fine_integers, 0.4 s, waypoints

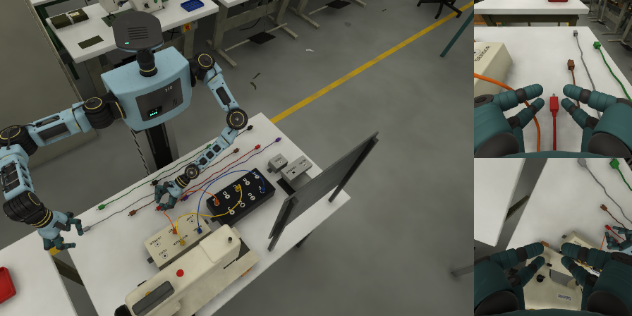R 390 -522 297, 21 15 -97, -57 82 0, 20, tips 19 -19 109, 19 18 108, -19 21 131, -19 -21 131. L 330 -204 50, -2 -87 -50, -100 2 0, 24, tips 19 20 109, 19 -20 109, -19 -22 131, -19 21 131. Base. Camera 959 -329 1306, -41 38 -83, 61 79 6
38966,-52151,29675,-8647,27556,1154,2005,1857,-1871,10877,1857,1754,10769,-1857,2094,13111,-1857,-2132,13106,33030,-20405,5041,15603,-16006,9036,2370,1856,1981,10913,1857,-2010,10930,-1857,-2163,13097,-1857,2126,13091,0,0,0

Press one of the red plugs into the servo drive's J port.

38952,-52152,29681,-8707,27532,1199,2147,1857,-1881,10883,1857,1750,10854,-1857,2088,13116,-1857,-2136,13098,32627,-20598,4041,15602,-16001,9038,2438,1857,1940,10882,1857,-1971,10932,-1857,-2165,13098,-1857,2117,13030,-6,9,0
